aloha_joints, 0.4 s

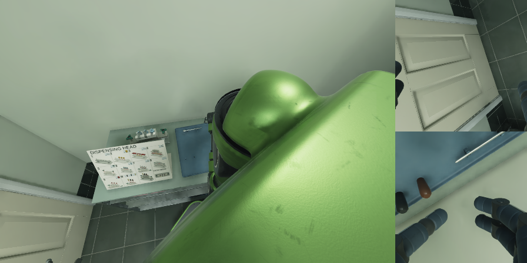R joints 52 -3 111 -20 -80 -70, 384 -598 162, 62 -27 -74, 73 54 41, 30, tips 0 -24 145, 12 23 147, -12 23 147. L joints 36 -13 113 2 -96 -20, 427 421 110, 68 18 -71, -68 -18 -71, 126, tips 0 75 145, 12 -74 147, -12 -74 147. Torso joints 744. Base. Head -52 55. Camera 76 -57 919, 35 -45 -82, -79 -61 0
[0.622, -0.224, 1.980, 0.033, -1.672, -0.355, 1.00, 0.000, 0.075, 0.145, 0.012, -0.074, 0.147, -0.012, -0.074, 0.147, 0.907, -0.060, 1.939, -0.353, -1.402, -1.228, 0.24, 0.000, -0.024, 0.145, 0.012, 0.023, 0.147, -0.012, 0.023, 0.147, 0.744, 0.000, 0.000, 0.000, -0.909, 0.959]

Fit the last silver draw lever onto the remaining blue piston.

[0.621, -0.224, 1.980, 0.032, -1.672, -0.354, 1.00, 0.000, 0.075, 0.145, 0.012, -0.074, 0.147, -0.012, -0.074, 0.147, 0.960, 0.011, 1.848, -0.457, -1.405, -1.523, 0.24, 0.000, -0.024, 0.145, 0.012, 0.023, 0.147, -0.012, 0.023, 0.147, 0.744, 0.000, 0.000, 0.000, -0.907, 0.959]
